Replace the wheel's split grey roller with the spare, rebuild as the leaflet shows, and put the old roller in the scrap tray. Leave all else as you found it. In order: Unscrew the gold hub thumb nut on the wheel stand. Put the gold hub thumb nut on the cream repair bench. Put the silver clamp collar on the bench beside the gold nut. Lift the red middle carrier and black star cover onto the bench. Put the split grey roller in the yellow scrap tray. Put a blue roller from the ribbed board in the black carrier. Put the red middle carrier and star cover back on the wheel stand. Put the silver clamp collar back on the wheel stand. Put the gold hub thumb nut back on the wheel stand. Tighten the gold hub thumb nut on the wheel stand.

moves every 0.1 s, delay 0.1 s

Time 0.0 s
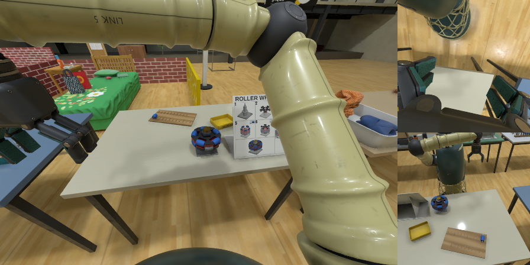C537 R430552295500600500400500497112e543504336

hold
B502500505
B506500519
R499500500 B510500537
B515501552
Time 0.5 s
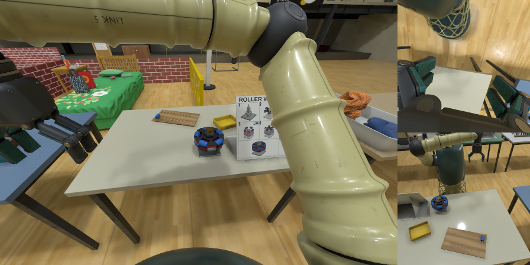C537 R430552295500600500400500497112e544504336

B518501561
B518501563
B517501559
R499500499 B515501549
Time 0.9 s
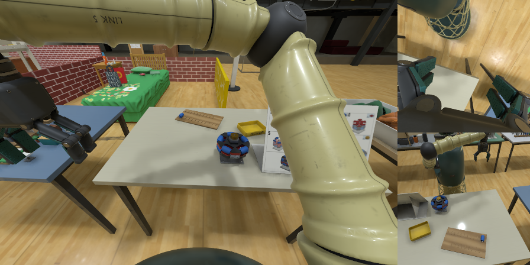C537 R430552295500600500400500497112e545504334

B510500535
R501500500 B505500516
R502499499
hold
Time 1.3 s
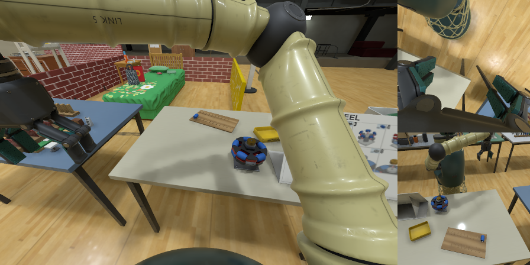C537 R430552295500600500400500497112e542504336

hold
hold
hold
hold
hold
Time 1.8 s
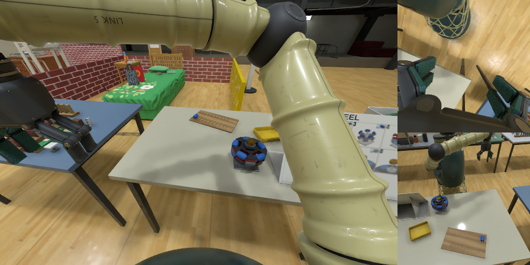C537 R430552295500600500400500497112e542504337

hold
R500500500
R498501502501501501500
R496503505502503502500
R495504509503504503500
R494505512504505505500
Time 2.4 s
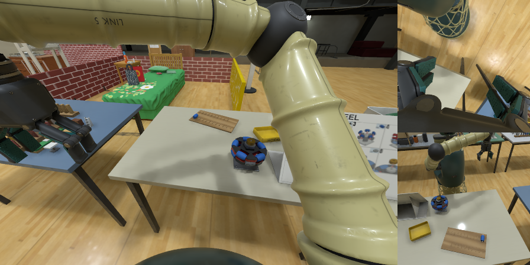C537 R429553296498600501400498499112e543504336

R492506515506506506500e507493496
R490506517507507507500e508491494
R488505520507508509500e509492495
R488506525508508511500e511492495
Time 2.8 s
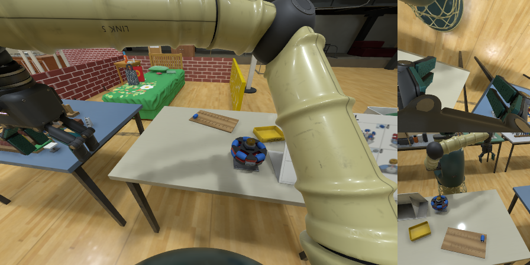C537 R426555302491599509401490508112e545502335

R488505528509508512500e512491494
R488504529510508513500e513490493
R487502532511508514500e514489492
R488499534511508516500e515488491
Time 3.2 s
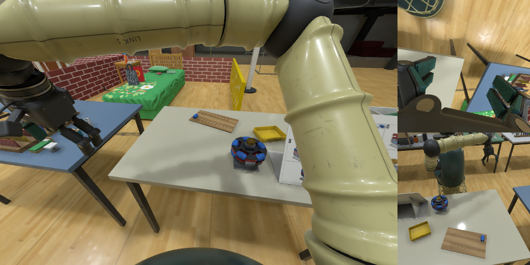C537 R420558314476594523406472517112e549498333

R490497534511507517500e517488491
R491495534511505517500e518488490
R492493534510503518500e519487488
R494491531510501518500e520487487
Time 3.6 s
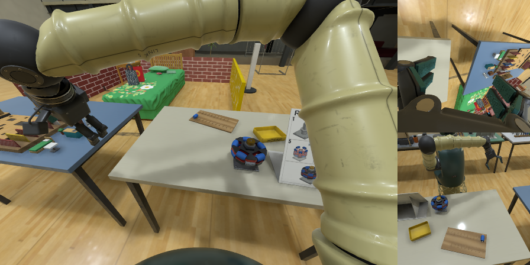C537 R415557328458582540417448520112e556493329

R496489528510499518500e520486486
R499490523509496517500e521487486
R501490519507494515500e522487485
R505491514506492514500e522487484
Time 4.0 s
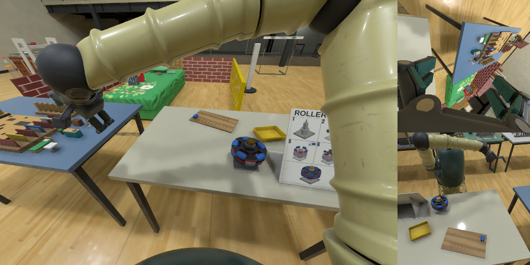C537 R413553340439562549433426511112e564488323

R508493509505490513500e523487483
R512496504503489511500e524488482
R517499501500488508500e524489482
R521501501497489506500e525490482
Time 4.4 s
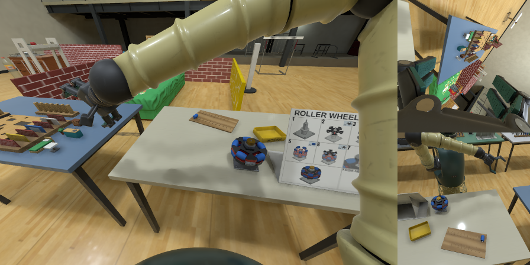C537 R416550345423546543448415498112e574482316

R525501503494491505500e525490481
R529502506491493504500e524491480
R532503507489494501500e523491480
R536506507488496499500
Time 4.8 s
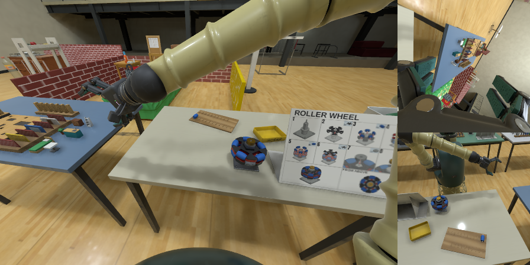C537 R426551346414542529456410498112e585479309

R539509508487497496500e522493480
R543512507486498494500e520492478
R551517508485500490500e522492477
R554517507486502489500e522494479
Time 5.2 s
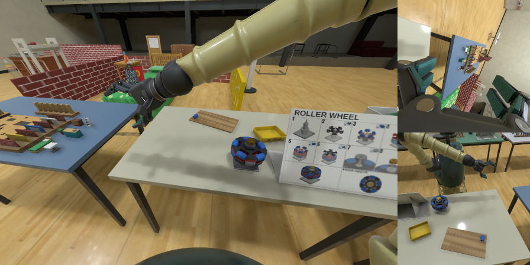C537 R443554349415550516452413512112e595476301

R554519507486503488500e519495480
R555520507486505486500e517496480
R558520506486507484500e516497480
R562520506487509484500e516497481
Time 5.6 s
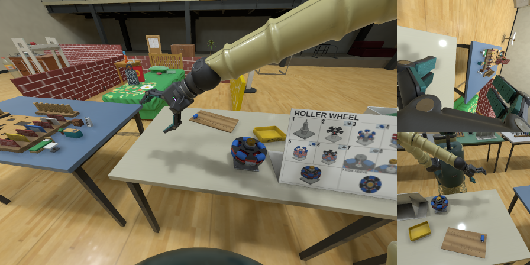C537 R467563352425566507439427531112e605476294

R562520506488510483500e515497482
R562519506489511483500e514498483
R561518506490512483500e513499483
R561515504491512483500e512499484
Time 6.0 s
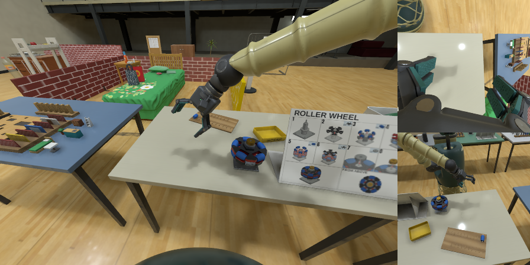C537 R494572355443582503431450552112e614476286

R560513504492513483500e511499485
R557512503494513484500e510499486
R554511502495513485500e509500488
R551508502495513485500e508500489
